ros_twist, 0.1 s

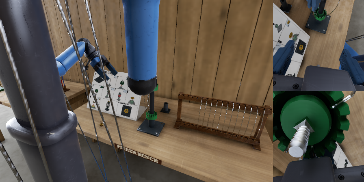R 403 -96 959, 0 0 -100, -90 43 0, 10. L 353 83 1056, 6 -67 -74, -100 -9 0, 94. Base. Camera -331 -381 1309, 84 38 -40, 40 -92 -3

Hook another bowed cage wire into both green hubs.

right_twist: {linear: {x: 0.005, y: 0.011, z: 0.008}, angular: {x: 0.00, y: 0.00, z: 0.00}}
right_gripper: {position: 0.020}
left_twist: {linear: {x: 0.000, y: 0.000, z: 0.000}, angular: {x: 0.00, y: 0.00, z: 0.00}}
left_gripper: {position: 0.094}
cmd_vel: {linear: {x: 0.000, y: 0.000}, angular: {z: 0.00}}
